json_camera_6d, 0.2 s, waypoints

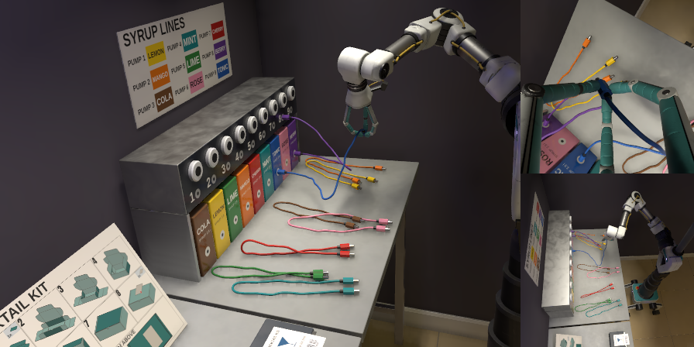R 344 -133 1644, 26 64 73, -31 77 -56, 11, tips 0 -17 198, 8 4 198, -9 4 198. Base. Camera 1681, -10 -91 -41
{"arm": {"position": [0.344, -0.133, 1.644], "rotation": [0.917, 0.078, -0.391, -0.306, 0.767, -0.564], "gripper": 0.011, "thumb": [0.000, -0.017, 0.198], "index": [0.008, 0.004, 0.198], "middle": [-0.009, 0.004, 0.198]}, "base": [0.000, 0.000, 0.000]}

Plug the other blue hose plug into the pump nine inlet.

{"arm": {"position": [0.330, -0.201, 1.701], "rotation": [0.983, -0.177, 0.050, 0.181, 0.874, -0.451], "gripper": 0.024, "thumb": [0.000, 0.003, 0.190], "index": [-0.024, -0.013, 0.181], "middle": [0.022, -0.012, 0.182]}, "base": [0.000, 0.000, 0.000]}
